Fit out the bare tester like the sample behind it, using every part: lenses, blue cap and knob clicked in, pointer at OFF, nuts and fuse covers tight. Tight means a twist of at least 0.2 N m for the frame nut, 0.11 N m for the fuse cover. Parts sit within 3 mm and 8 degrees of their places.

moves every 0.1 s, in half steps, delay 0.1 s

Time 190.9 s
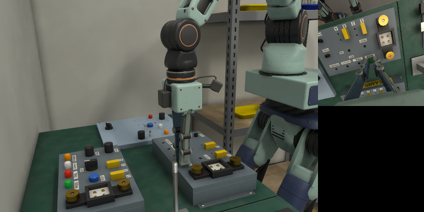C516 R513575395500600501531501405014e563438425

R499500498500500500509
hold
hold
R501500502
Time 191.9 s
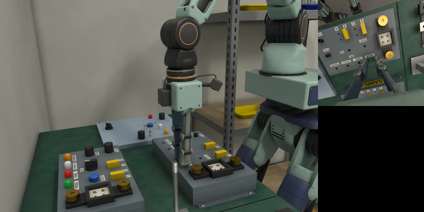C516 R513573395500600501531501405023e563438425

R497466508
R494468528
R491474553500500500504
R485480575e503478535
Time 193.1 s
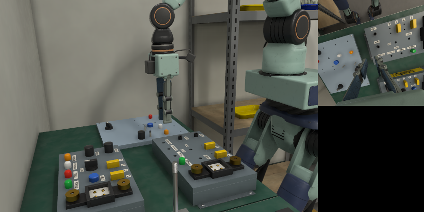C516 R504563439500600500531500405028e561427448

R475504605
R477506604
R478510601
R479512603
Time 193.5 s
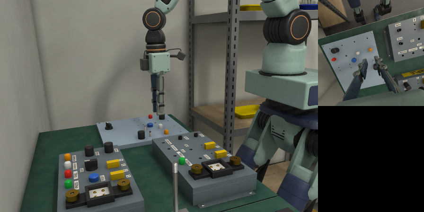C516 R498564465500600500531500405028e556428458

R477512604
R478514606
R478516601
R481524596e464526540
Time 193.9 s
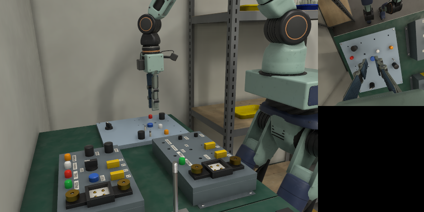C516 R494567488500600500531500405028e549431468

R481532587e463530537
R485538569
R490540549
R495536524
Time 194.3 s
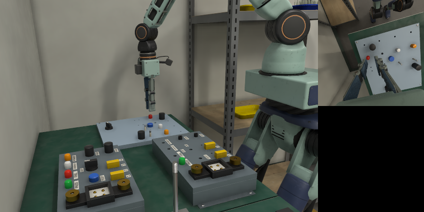C516 R490574505500600500531500405028e541438477

R499532507
R500526500
R502520499
R502514499
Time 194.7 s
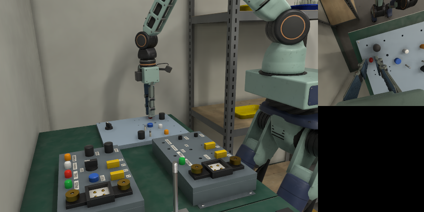C516 R490581507500600501531501405028e537442480

R499508498
R499504498
hold
hold
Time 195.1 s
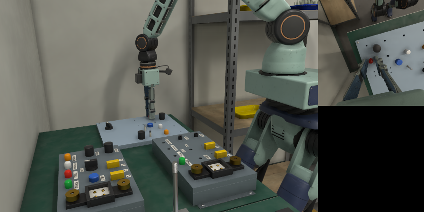C516 R490583507500600501531501405028e536443480

hold
hold
R500500500500500500473
hold
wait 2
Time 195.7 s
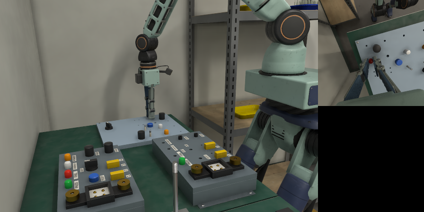C516 R490583507499600501531501405016e536443480

hold
hold
hold
hold
R500490500
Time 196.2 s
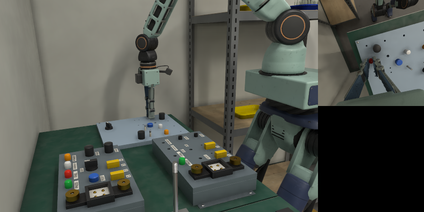C516 R490583507499600501531501405014e536443480

R500478500
R500462500
R500454496
R504452477
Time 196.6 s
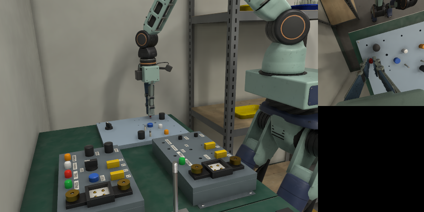C516 R490578507499600501531501405014e538441480

R508458456
R512466428
R520472406
R523478396
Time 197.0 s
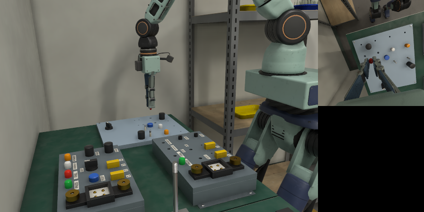C516 R491569497499600501531501405014e545434474

R524482393
R524486393
R524488389
R523492391
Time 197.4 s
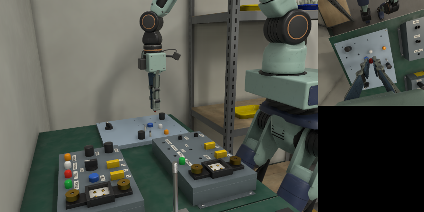C516 R496565474499600501531501405014e553429462

R519496393
R520498390e523498450
R522498394
R521500392
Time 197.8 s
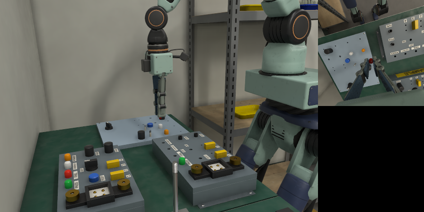C516 R501563450499600501531501405014e558427452

R519504393
R521510392
R522512394
R522514405
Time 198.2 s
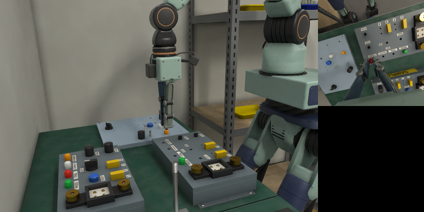C516 R505564427500600501531501405014e562429442

R517514420
R513518441
R506518461
R503518480
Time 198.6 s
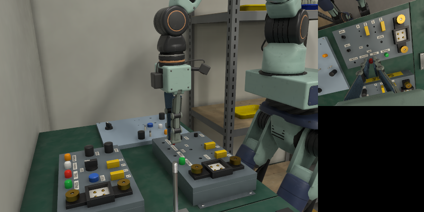C516 R509568409500600501531501405014e563433433

R500516489
R500514496
R499510498
hold
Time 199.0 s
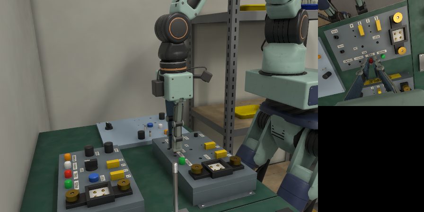C516 R510571406500600501531501405014e562435430

hold
R501500502
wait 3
R500502500
R499504498
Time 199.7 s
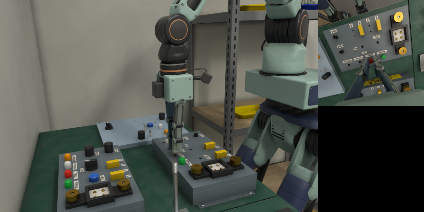C516 R510572406500600501531501405014e561435430

R499508498
R500510500
R500508500
R500506500
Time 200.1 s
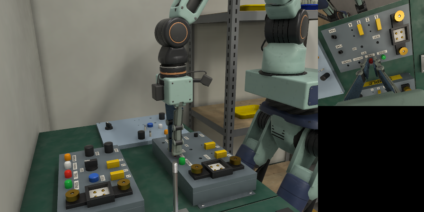C516 R510573406500600501531501405014e561436430

R500504500
hold
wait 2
R500504500
R500508500
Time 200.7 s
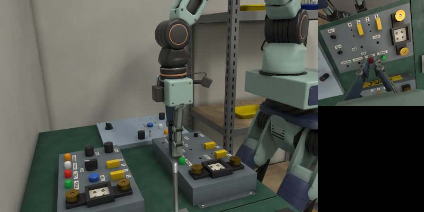C516 R510574406500600501531501405014e560437429

R500508500
R500508500
R500510500
R502512499
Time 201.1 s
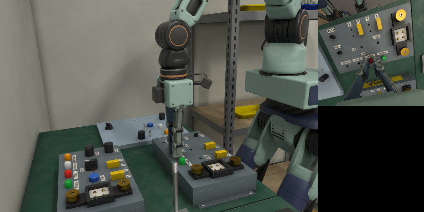C516 R510575406499600500531500405014e560437429

hold
hold
R502508499
R502504499
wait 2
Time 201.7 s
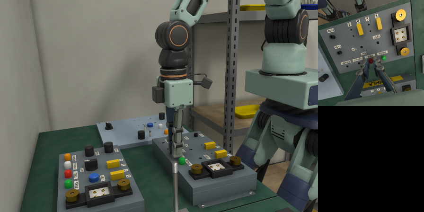C516 R510575406499600500531501405014e560437429

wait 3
R502502499500500500514
R502502499500500500509
hold
hold
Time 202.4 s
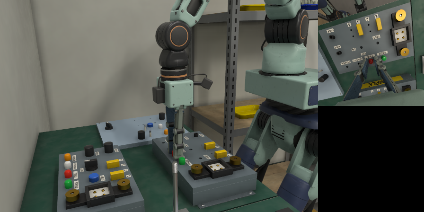C516 R510575406499600500531500405024e560437429

hold
hold
R497490499
R498480501
R499466503
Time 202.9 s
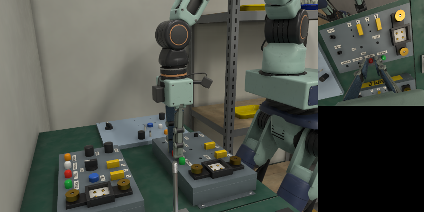C516 R510574405499600500531501405024e560437430

R498458512500500500503
R496460532
R493468557
R488478582
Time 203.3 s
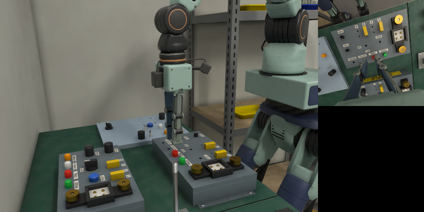C516 R509565410499600500531501405027e563432434

R485486601e499482541
R485492607e495486541
R488496608502500499500
R485502607
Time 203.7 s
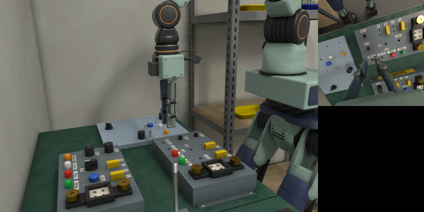C516 R506562432499600500531500405027e563427443

R484508606
R485516607
R485520607
R484528604
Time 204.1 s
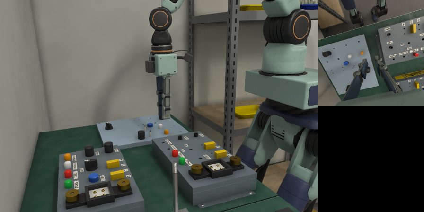C516 R503565455500600500531500405027e559427453

R485536597
R487544579
R490550560
R496546532
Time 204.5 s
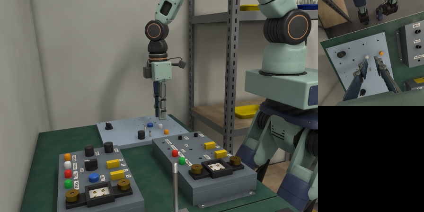C516 R500573475500600500531500405027e550431462

R498538512
R498526501
R500520500
R502514499
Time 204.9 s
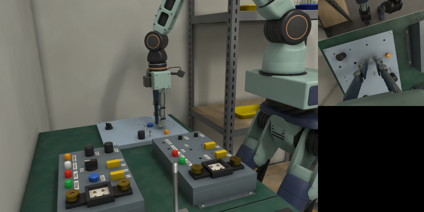C516 R499581477500600501531501405027e544436465

R502508499
hold
R500502500
hold
hold
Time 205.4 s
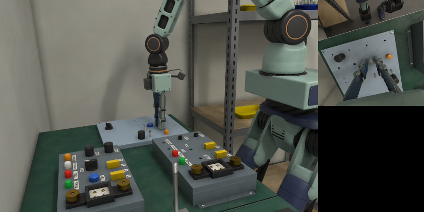C516 R500583477499600501531501405027e542437465

hold
R500500500500500500473
hold
hold
hold
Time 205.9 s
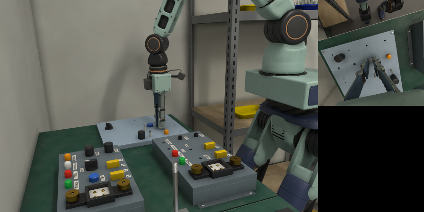C516 R500583477499600501531501405015e542437465

hold
hold
hold
hold
R500490500
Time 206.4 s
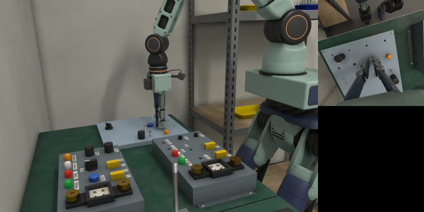C516 R500583477499600501531501405014e542437465

R498480501
R500466500
R500456496
R501450476
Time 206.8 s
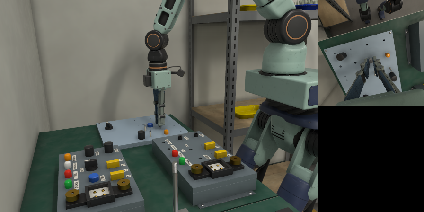C516 R500578477499600501531501405014e545435465

R504454451
R508462428
R507470411
R509478399
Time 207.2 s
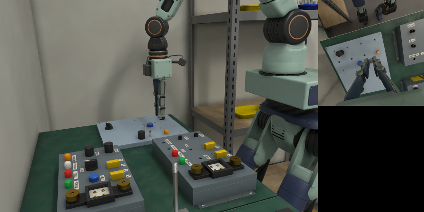C516 R500568468499600501531501405014e553429460

R509486399
R511492399e519502451
R512498396
R511504394
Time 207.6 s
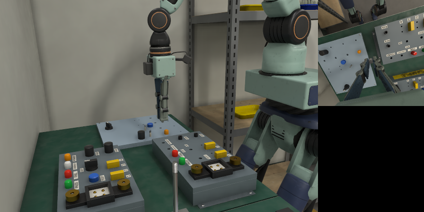C516 R502565446499600501531501405014e559428449

R512508396
R510512412
R508514430
R507518452
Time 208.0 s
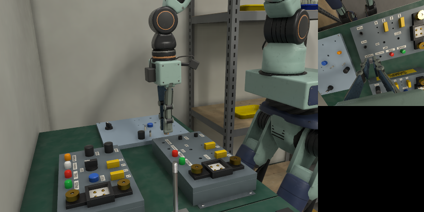C516 R505566424500600502531502405014e561431439

R502518469
R502518484
R501516493
R502512499
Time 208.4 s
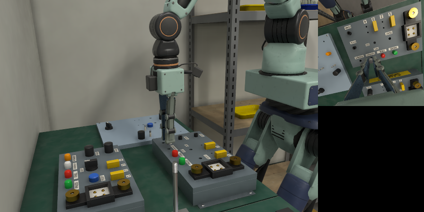C516 R506570416499600501531501405014e560434435

R500506500
R498502501
hold
hold
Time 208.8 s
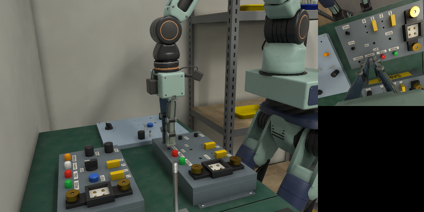C516 R506572416499600501531501405014e559435434

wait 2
R500502500
R500504500
R502506499
R502506499
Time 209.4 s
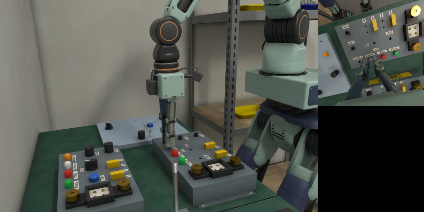C516 R506572416499600501531501405014e558435434

R500508500
R500508500
hold
hold
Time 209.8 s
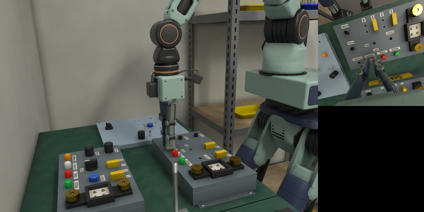C516 R506574416499600501531501405014e558436434

hold
R500502500
R500506500
R500508500
R500508500
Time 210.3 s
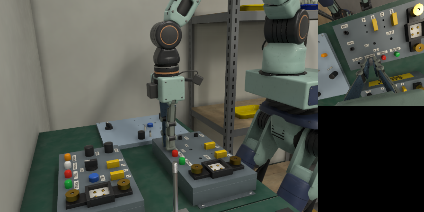C516 R506575416499600501531501405014e557436434

R500508500
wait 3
R500504500
R499500498
hold
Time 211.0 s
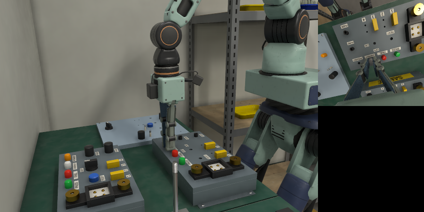C516 R506575416499600501531501405014e557436434

hold
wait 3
R500500500500500500514
R499500498500500500508
hold
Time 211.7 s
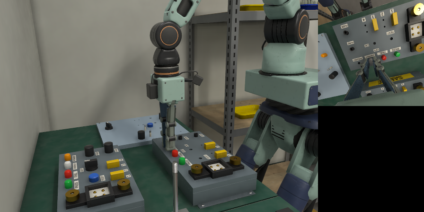C516 R506575416499600501531501405015e557436433

hold
R501500502
hold
hold
